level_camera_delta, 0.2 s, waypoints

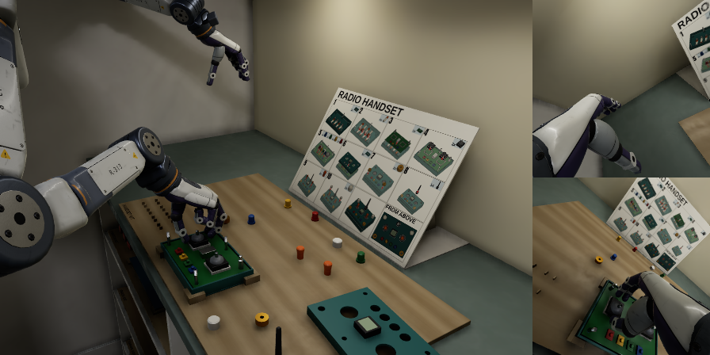R -138 453 774, 0 100 1, 87 0 50, 35, tips 15 21 124, 24 71 125, 6 72 124, -10 43 56, -22 42 51. L -108 241 1271, 0 100 0, -82 0 -57, 96, tips 15 12 123, 21 -106 124, 4 -106 125, -13 -106 122, -28 -104 102. Base. Camera 509, 0 39 92, 100 0 0

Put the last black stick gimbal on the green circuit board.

R510474513500499500504t500499500i500502500m500502500r500498503l500499502 L500500500t500500500i500500500 B500500500
